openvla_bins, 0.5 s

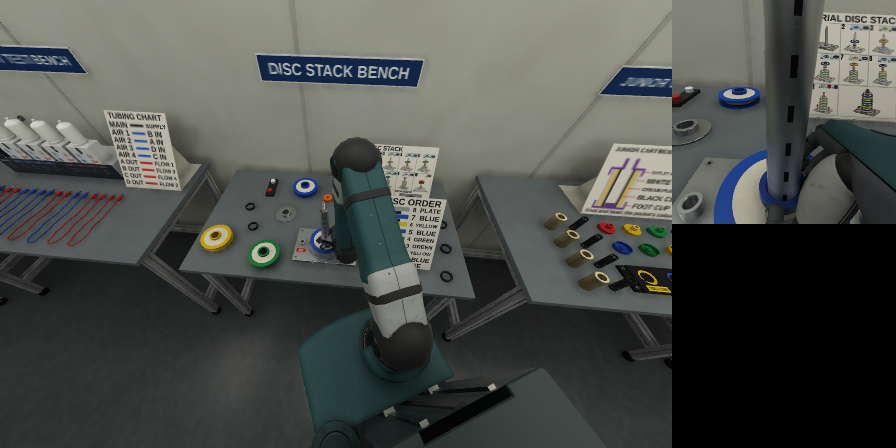R -47 65 951, -57 30 77, 38 -72 57, 25, tips 16 20 107, 16 74 107, 6 46 63. Base. Camera 850, 0 -62 -79

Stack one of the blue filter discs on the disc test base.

128 135 137 128 128 128 27 127 119 131 126 135 132 128 128 127 128 128 128
